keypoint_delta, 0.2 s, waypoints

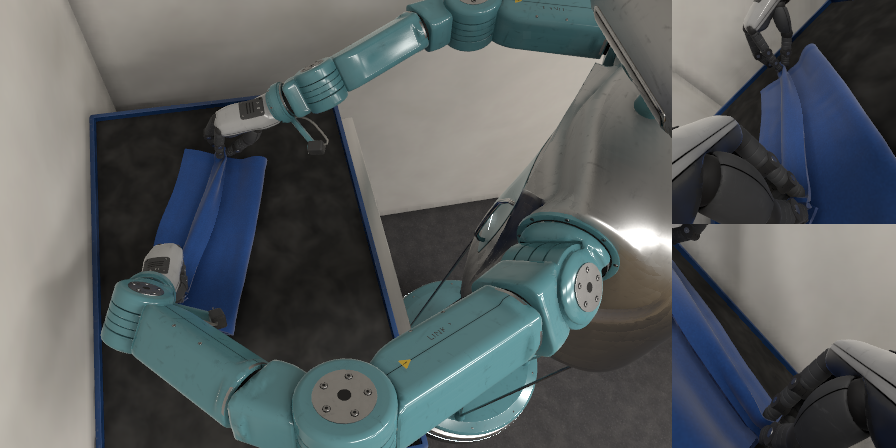R -139 824 566, -37 93 2, -91 -36 -19, 0, tips 16 36 125, 22 52 126, 4 50 125. L -183 821 304, 1 100 1, 17 0 -98, 2, tips 14 -35 125, 21 -51 126, 4 -53 126. Camera 1820, 6 89 46, 100 -7 0

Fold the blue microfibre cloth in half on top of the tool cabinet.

R499508502501500500501500500t500512496i498490496m500497498 L498512500499500503501500494t502485495i499509497m500505498
